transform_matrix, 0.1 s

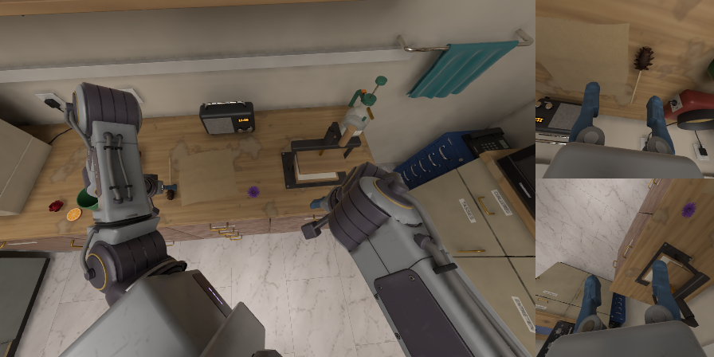R 368 -7 370, 0 0 -100, 0 100 0, 72. L 117 501 148, 25 27 -93, -69 72 2, 66. Base. Camera 204 40 784, 30 28 -91, 67 -74 0
right matrix: -1.000 0.000 0.000 0.368 0.000 1.000 0.002 -0.007 0.000 0.002 -1.000 0.370; gripper: 0.072
left matrix: -0.674 -0.694 0.253 0.117 -0.640 0.720 0.269 0.501 -0.369 0.020 -0.929 0.148; gripper: 0.066
base: 0.000 0.000 0.000

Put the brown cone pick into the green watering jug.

right matrix: -1.000 0.000 0.000 0.368 0.000 1.000 0.000 -0.007 0.000 0.000 -1.000 0.370
left matrix: -0.577 -0.774 0.261 0.085 -0.701 0.633 0.329 0.516 -0.419 0.007 -0.908 0.106
